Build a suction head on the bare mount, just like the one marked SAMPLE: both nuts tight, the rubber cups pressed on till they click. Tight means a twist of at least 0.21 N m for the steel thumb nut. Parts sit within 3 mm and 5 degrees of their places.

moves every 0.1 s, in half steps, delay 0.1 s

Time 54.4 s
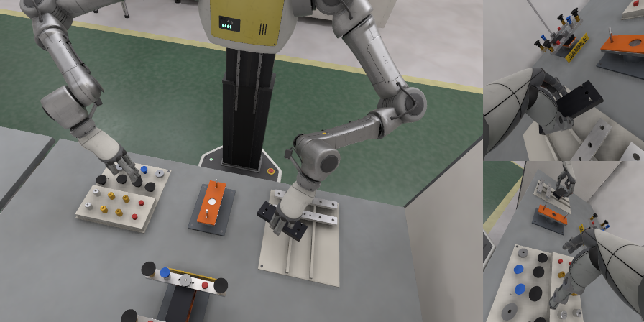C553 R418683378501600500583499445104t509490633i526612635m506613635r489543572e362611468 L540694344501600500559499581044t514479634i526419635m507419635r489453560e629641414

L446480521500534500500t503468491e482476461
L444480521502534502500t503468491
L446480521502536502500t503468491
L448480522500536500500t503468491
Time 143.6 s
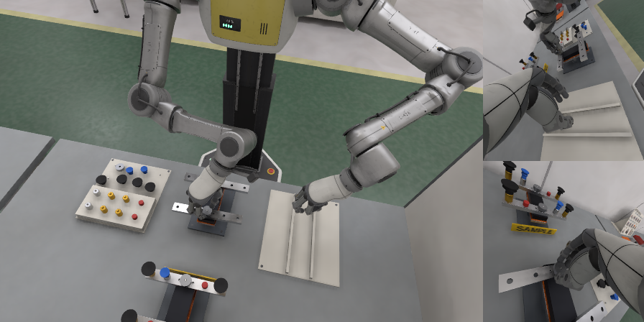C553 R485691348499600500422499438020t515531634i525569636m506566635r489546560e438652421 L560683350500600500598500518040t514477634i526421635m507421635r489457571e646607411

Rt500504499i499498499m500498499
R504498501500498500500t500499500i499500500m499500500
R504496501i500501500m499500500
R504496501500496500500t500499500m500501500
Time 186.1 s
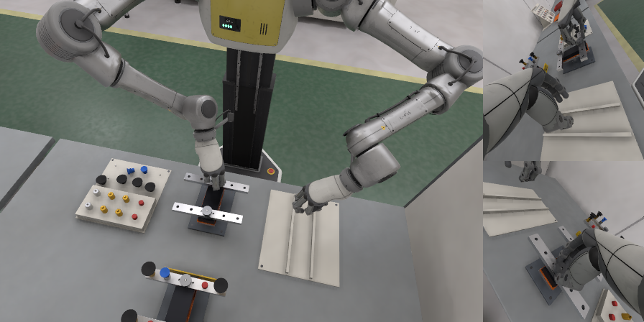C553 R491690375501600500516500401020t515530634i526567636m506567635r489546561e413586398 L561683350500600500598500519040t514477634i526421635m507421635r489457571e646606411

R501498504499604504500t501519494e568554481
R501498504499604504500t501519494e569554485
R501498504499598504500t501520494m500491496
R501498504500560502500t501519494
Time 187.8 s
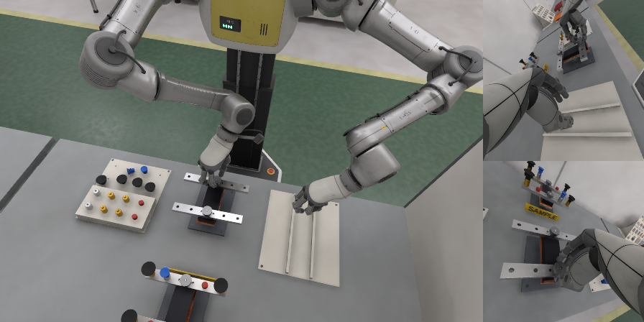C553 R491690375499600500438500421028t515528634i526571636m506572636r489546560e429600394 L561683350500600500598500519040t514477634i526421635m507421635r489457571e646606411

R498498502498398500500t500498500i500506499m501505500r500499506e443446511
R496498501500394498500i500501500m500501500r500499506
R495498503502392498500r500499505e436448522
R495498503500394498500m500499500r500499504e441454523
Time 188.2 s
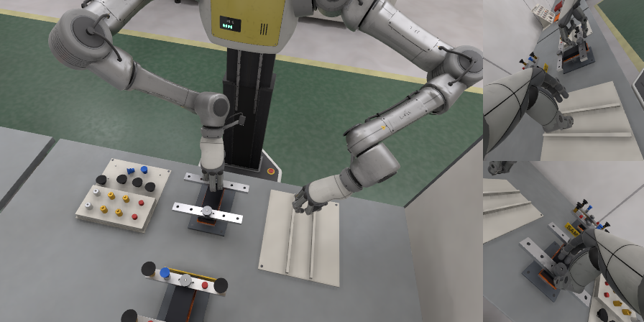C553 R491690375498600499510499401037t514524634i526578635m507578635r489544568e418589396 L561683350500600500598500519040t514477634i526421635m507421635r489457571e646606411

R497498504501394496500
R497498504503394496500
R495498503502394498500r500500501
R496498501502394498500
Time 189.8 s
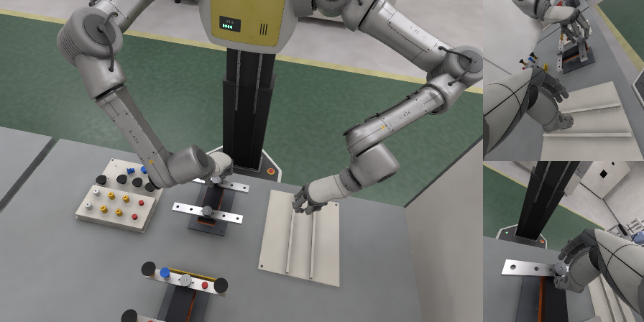C553 R491689375501600500561500579036t514524634i526577635m507577635r489544571e425586394 L560683350500600500598500518040t514477634i526421635m507421635r489457571e646606411

R500502502500502500500m500496500
Ri500495500m500496500
R497502504t500503500i500495500m500496500
R497500504500502500500i500495500m500496500
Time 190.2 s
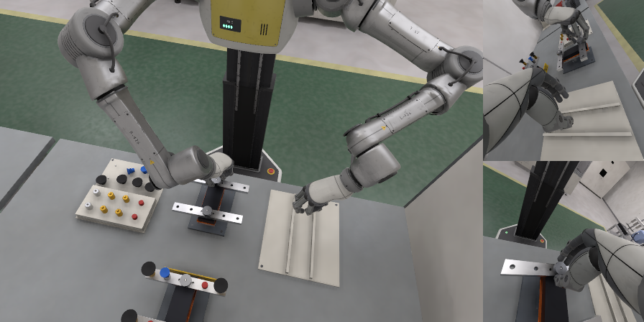C553 R491690375501600500561500579027t515528634i526571635m507572635r489544571e425587394 L561683350500600500598500519040t514477634i526421635m507421635r489457571e646606411

Rt500503500i500495500m500495500
R500498502500502500500t500499500i500499500m499500500
R500500502500506500500t500506499i499497499m500497499r500500499
R498500502500512500500t501514496i499493497m500494497r500500497
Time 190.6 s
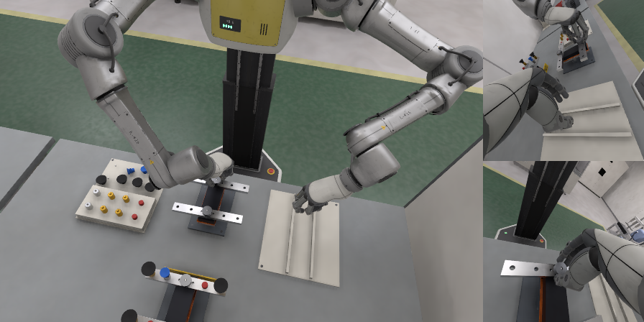C553 R491690375501600500563499578025t515528634i526568636m506570635r489544571e425587394 L561683350500600500598500518040t514477634i526421635m507421635r489457571e646606411

R498498502500522500500t502520494i498491497m500491496
R500498502498554500500t501518494r500500497
R499498504498586500500t501518495i498490497m499491497r500500497e433490525
R497498504498602498500t501518495r500500497
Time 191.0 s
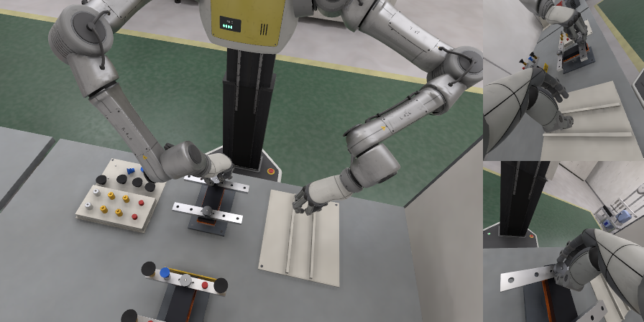C553 R491690375500600500584500555021t515531633i526568635m507569635r489544568e420586396 L561683350500600500598500518040t514477634i526421635m507421635r489457571e646606411

R497498504498604498500t501518495r500500497
R498498502500604498500t501518495r500501497
R500498502500604498500t501518495r500501497
R499498504498606500500t501519495r500501497
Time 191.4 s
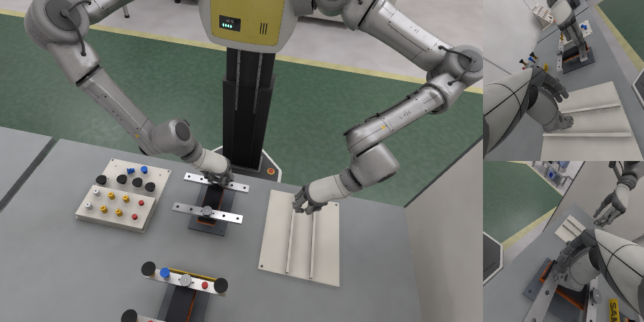C553 R491690375500600500598500479021t515531634i526567635m506568635r489544564e407582401 L561683350500600500598500519040t514477634i526421635m507421635r489457571e646606411

R499498504498606500500t501519495
R499498504498604500500t501519495r500501498
R497498504498604502500t501519494e533528483
R499500504498604502500t501519494r500501499e553538476
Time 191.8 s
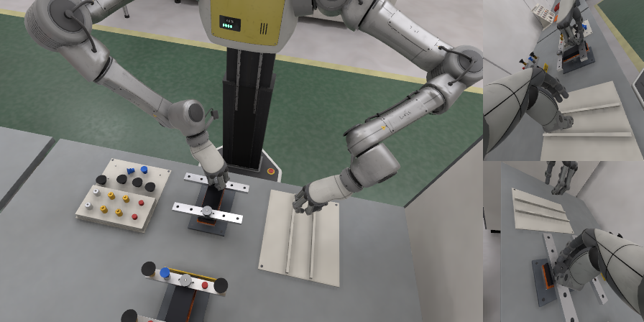C553 R491690375501600500552500415021t515531634i526567635m506568635r489546561e409581400 L561683350500600500598500519040t514477634i526421635m507421635r489457571e646606411

R499500504500604502500t501518494
R499500504500604502500t500518494e562548478
R499500504499604504500t500518494
R500500502499604504500t500518495e567554485
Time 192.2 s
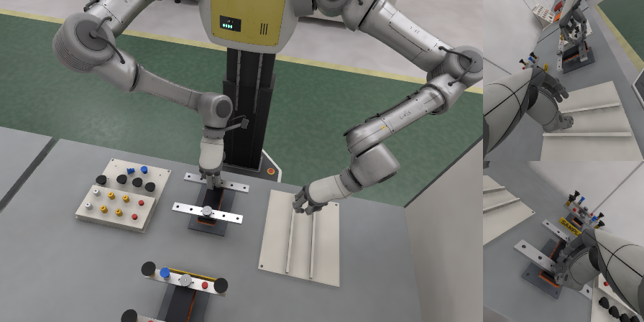C553 R491690375501600500476500403021t515531634i526567635m506568635r489546560e420591396 L561683350500600500598500519040t514477634i526421635m507421635r489457571e646606411

R500498502500596502500t500518495m501492497
R499498504500560502500t500518494
Rt500519494
R499498504500504502500t500516496i498492498m500494498
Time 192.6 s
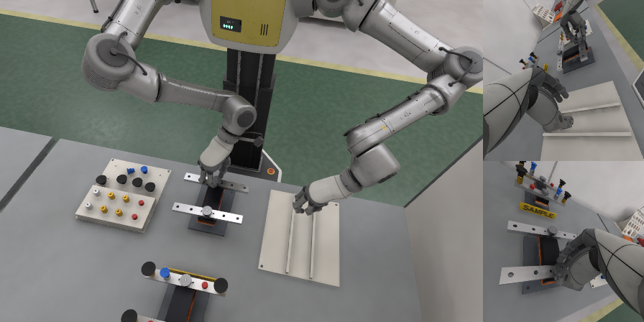C553 R491690375500600500428500431021t515531634i526567635m507568635r489546560e429601394 L561683350500600500598500518040t514477634i526421635m507421635r489457571e646606411

Rt499513497i498494498m500495498
Rt499515496i498492498m500494497
Rt500512497i499494498m500495498
R499500504500498500500t500504499i500498499m500498499
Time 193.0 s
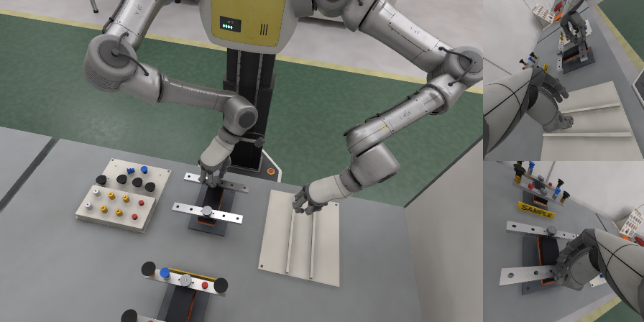C553 R491690375499600500427499431021t515531634i526568635m507569635r489546560e430601394 L561683350500600500598500518040t514477634i526421635m507421635r489457571e646606411

Rt500499500i500501500m500500501
R500498502500498500500m500501500
R498496502500496500500t500499500
R498496502500490500500t500499500i500501500e500488498
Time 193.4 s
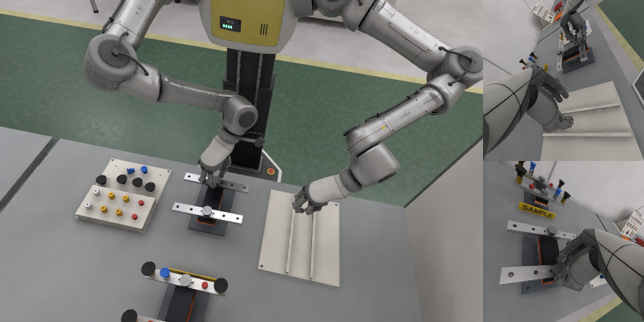C553 R491690375499600500428499430024t515529634i526569636m507570636r489546560e430601394 L561683350500600500598500518040t514477634i526421635m507421635r489457571e646606411

R500496502500480498500t500497500i500503500m500502500e492482499
R500496502500446498500t499494500i499508500m500507500r500499503
R497496504500412500500i499506500r500498506e452452506
R495498503500398500500t500498500m500504500r500497507e443444511
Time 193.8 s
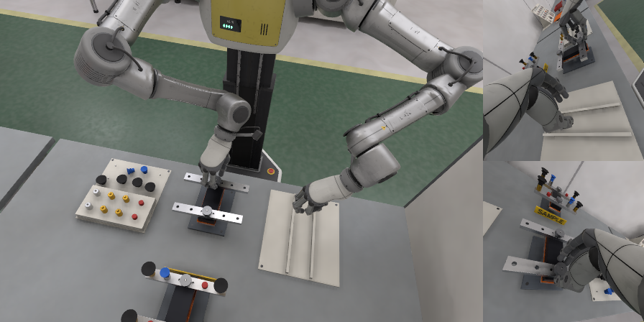C553 R491690375499600500452499412034t514525634i526575636m507575635r489546562e428597394 L561683350500600500598500518040t514477634i526421635m507421635r489457571e646606411

R497498504500396498500t500501500r500498507e436450518
R497498504500394498500e436450522
R497498504501394496500r500500503
R499498504501396496500e445466523
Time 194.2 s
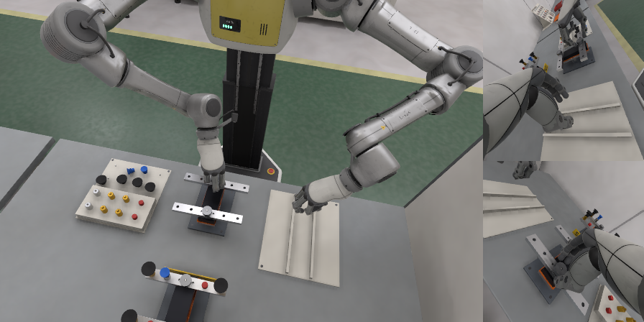C553 R491690375498600499529499404036t514525634i525577636m507577635r489543570e416586397 L560683350500600500598500519040t514477634i526421635m507421635r489457571e646606411

R497496504500396498500
R495496503502394498500
R496498501502394498500
R496498501502396498500
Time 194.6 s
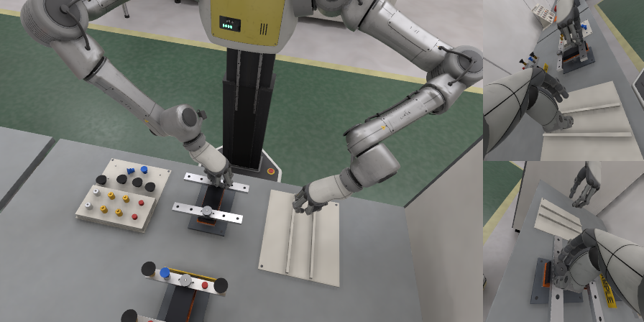C553 R491690375499600498589500454036t514525634i525577636m507577635r489543571e407580401 L561683350500600500598500519040t514477634i526421635m507421635r489457571e646606411

R496498501502394498500
R498498502502394498500
R500498500502396500500
R500498502502396500500
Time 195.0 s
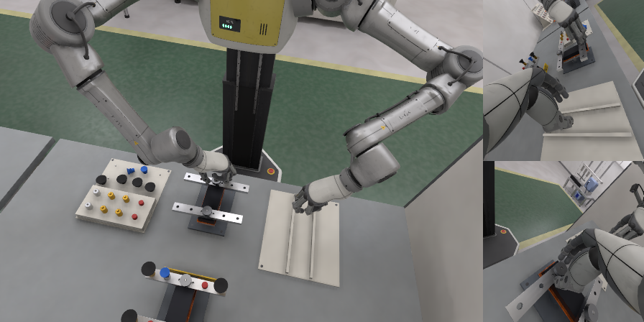C553 R491690375501600498595500532036t514525634i525577636m507577635r489543571e410583399 L560683350500600500598500519040t514477634i526421635m507421635r489457571e646606411

R500496502504402501500
R500496502502440502500
R500498502502480502500
hold
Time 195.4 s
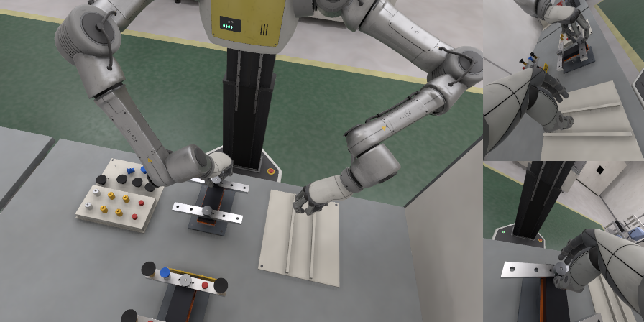C553 R491689375501600500564500577036t514525634i525577636m507577635r489543571e424586394 L561683350500600500598500518040t514477634i526421635m507421635r489457571e646606411

R498498502500500500500
R500498502t500501500i500498500m500498500
R502500502t501505500i500494500m500495500
R502502502m500495500
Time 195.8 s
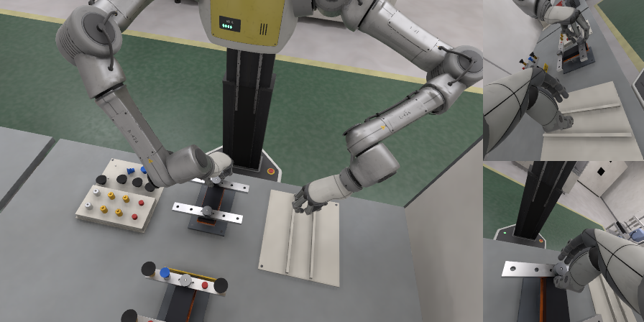C553 R491690375501600500563499578034t514525634i525575636m507576635r489543571e425586394 L560683350500600500598500518040t514477634i526421635m507421635r489457571e646606411

R500502502500502500500t501504500i500494500m500495500
Rt500499500i500494500m500495500
R497500504i500494500m500495500
R497500504500502500500i500499500m500494500
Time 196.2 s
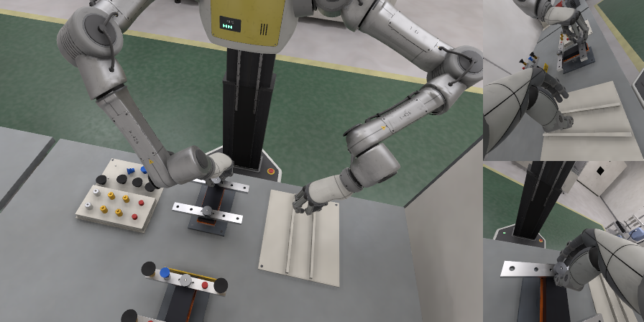C553 R491690375501600500564499577025t515528634i526569636m507570636r489543571e425586394 L561683350500600500598500519040t514477634i526421635m507421635r489457571e646606411

R496498501500504500500t500505499i499497499m500498499
R496498501500506500500t501513497i499493497m500495497r500501498
R496498501500510500500t502520494i499490496m499491495r500500497
R496498501498522500500t501519495i499490497r500500497
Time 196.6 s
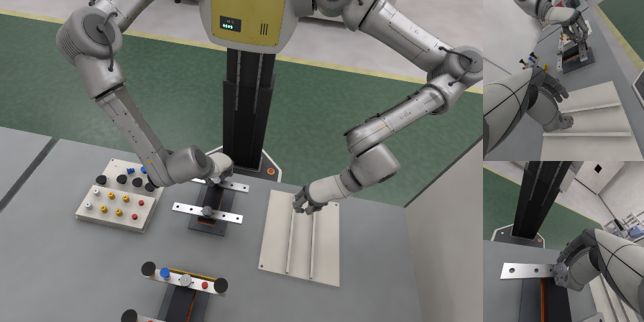C553 R491690375501600501567499575022t515529634i526567635m507568635r489544570e425586394 L561683350500600500598500519040t514477634i526421635m507421635r489457571e646606411

R498498502498554500500t501518495i498490497m500490496r500500497
R498498502500586500500t501517496r500500497
R498498502500602500500t501518495m500490496r500500497
R498498502498604498500t501518495r500501497
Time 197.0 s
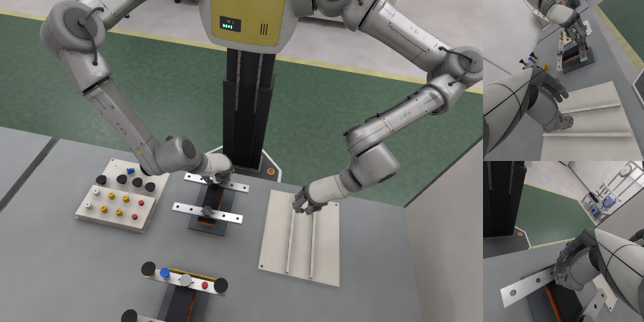C553 R491690375500600500593500536021t515531634i526567635m507569635r489544566e415585397 L560683350500600500598500518040t514477634i526421635m507421635r489457571e646606411

R498498502498604498500t501518495r500501497
R498498502498606500500t501518495r500501497
R498498502498606500500t501518495
R497498504498604500500t501518495r500501498
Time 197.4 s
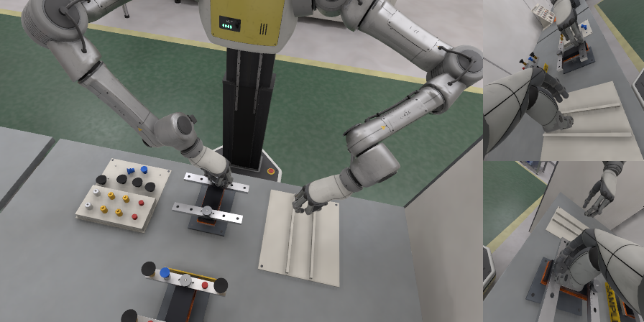C553 R491690375500600500591500458021t515530634i526567635m507568635r489545562e407581401 L561683350500600500598500519040t514477634i526421635m507421635r489457571e646606411

R497498504498604500500t501518495e527512484
R497498504498604500500t501518495r500502499
R499500504498606502500t501518495e553538476
R499500504500606502500t501518495e563540474
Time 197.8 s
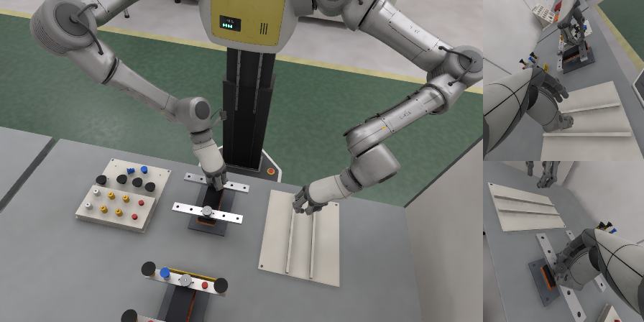C553 R491690375501600500534500406021t515530634i526566635m507568635r489546560e411583399 L561683350500600500598500519040t514477634i526421635m507421635r489457571e646606411

R499498504500604502500t501518495
R499498504499604504500t501518495e564554482
R499500506499604504500t501518495e567552485
R499498506499598504500t501519495
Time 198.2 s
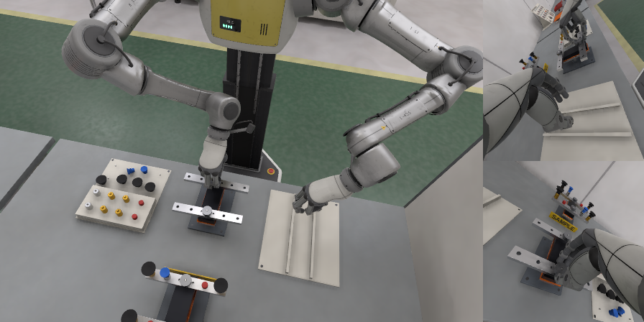C553 R491690375500600500457500410021t515530634i526566635m507568635r489547560e423593395 L561683350500600500598500519040t514477634i526421635m507421635r489457571e646606411

R499498506499560504500t500518495
R499498506500520502500t500518495
Rt500518495
Rt500518495
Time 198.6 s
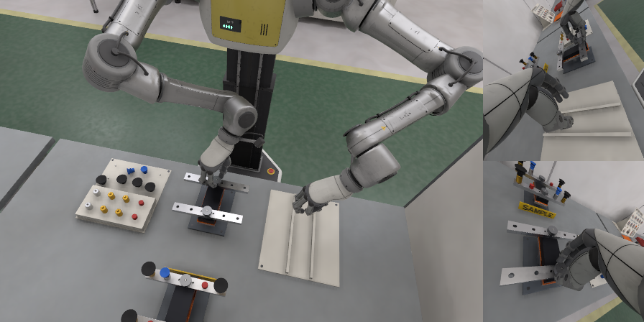C553 R491690375500600500428500431021t515531634i526567635m507568635r489547560e430601394 L560683350500600500598500518040t514477634i526421635m507421635r489457571e646606411

Rt500514496i499492497m500493497
Rt500505499i500497499m500497499
Rt500499500i499500500m499500500
R499498504i499500500m499500500
R499498504500496500500t500499500i499500500m500500499
R499496504500490500500t500499500i500501500m501501500e500488498
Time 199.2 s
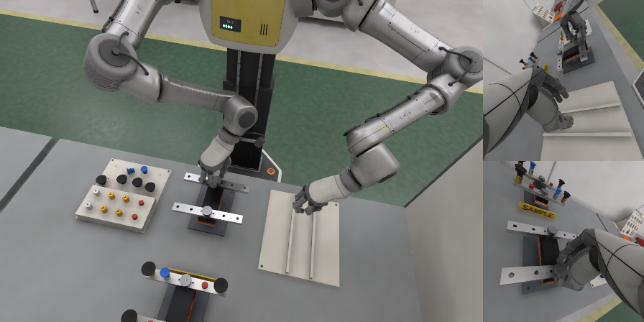C553 R491690375499600500428499431024t515529634i526568636m506570636r489547560e431601394 L561683350500600500598500519040t514477634i526421635m507421635r489457571e646606411

R497494504500478500500t499497500i500503500m501503500e492482499
R497496504500446500500t499494500i500508499m500507500r500499503e473470502
R498498502500414500500t499495500m500506500r500497506e457452505
R498498502500400498500t500498500i500505500m500503500r500497507
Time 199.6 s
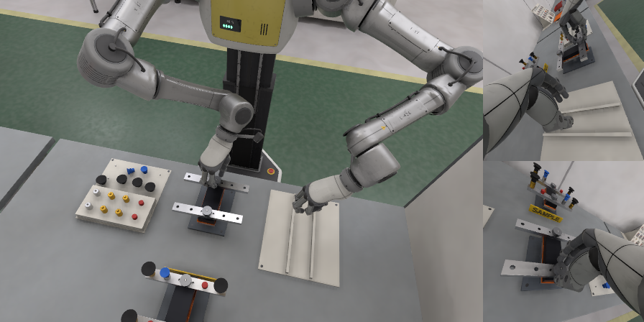C553 R491690375499600500445499417031t515526634i526572636m507574635r489547561e428597394 L561683350500600500598500518040t514477634i526421635m507421635r489457571e646606411

R499498504500396498500t500501500i500501500r500498507e434448517
R497498504500396498500e440452520
R497496504500396498500r500500503e441454523
R497498504501396496500
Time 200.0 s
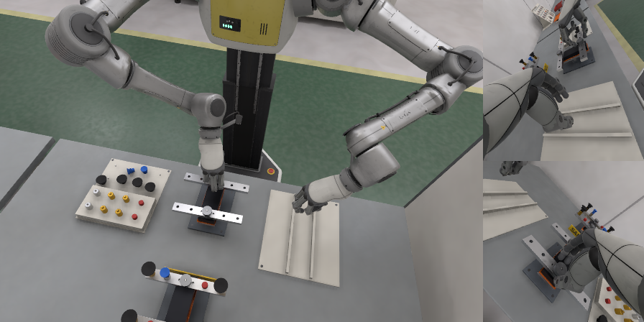C553 R491690375498600499518499402036t514525634i526577635m507577635r489543569e417585397 L560683350500600500598500518040t514477634i526421635m507421635r489457571e646606411

R497498504503394496500r500500501e451480524
R497496504503394496500
R496498501502396498500
R496498501502396498500
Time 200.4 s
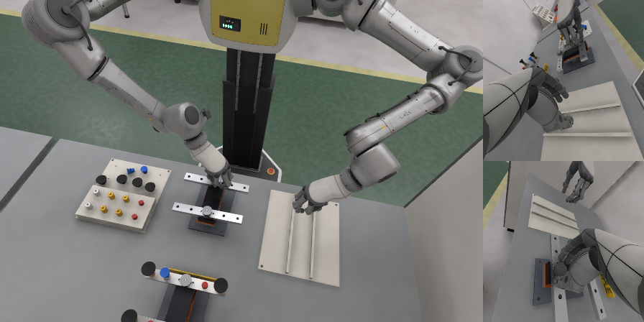C553 R492690375499600499583500444036t514525634i526577635m507577635r489543571e408580401 L561683350500600500598500519040t514477634i526421635m507421635r489457571e646606411

R498496502502396498500
R498498500502396498500e531534483 Le495504495
R498498500502396498500
R500498502502398500500
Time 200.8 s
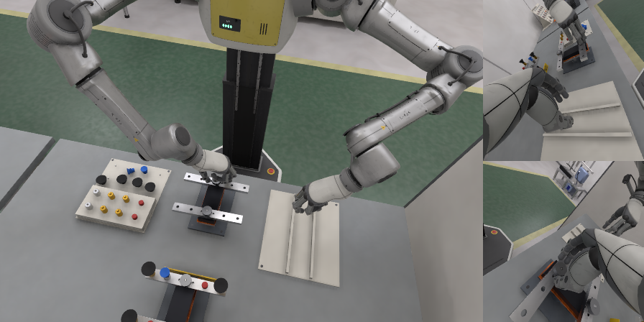C553 R491690375500600499598500519036t514525634i526577635m507577635r489543571e410584400 L561683350500600500598500519040t514477634i526421635m507421635r489457571e646606411

R502498502502404500500
R502498500502440500500
hold
R497498504500496502500
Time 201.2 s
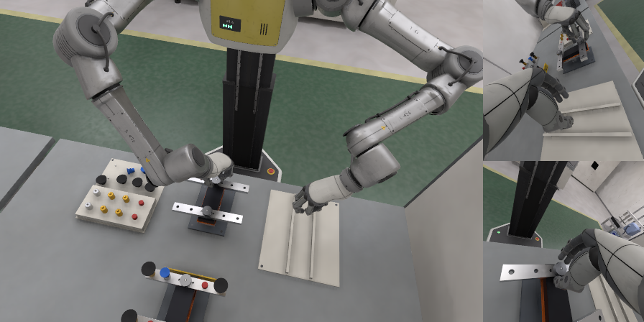C553 R491690375502600500567499574036t514525634i526577635m507577635r489543571e423587395 L561683350500600500598500518040t514477634i526421635m507421635r489457571e646606411

hold
hold
hold
hold
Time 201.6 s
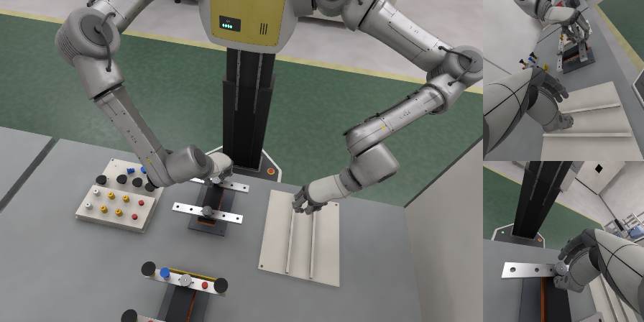C553 R491690375501600500566500576036t514525634i526577635m507577635r489543571e424587394 L560683350500600500598500518040t514477634i526421635m507421635r489457571e646606411

R502498502
hold
R500498502
hold
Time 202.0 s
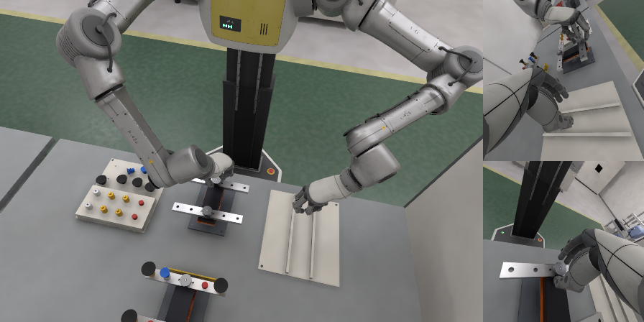C553 R491690375501600500566500575036t514525634i526577635m507577635r489543571e424587394 L561683350500600500598500519040t514477634i526421635m507421635r489457571e646606411

hold
Rt500501500i500499500m500498500
R497500504500502500500t501505500i500496500m500495500
Rm500495500
R497502504t501504500i500496500m500495500
R499500504500502500500t500499500i500496500m500495500
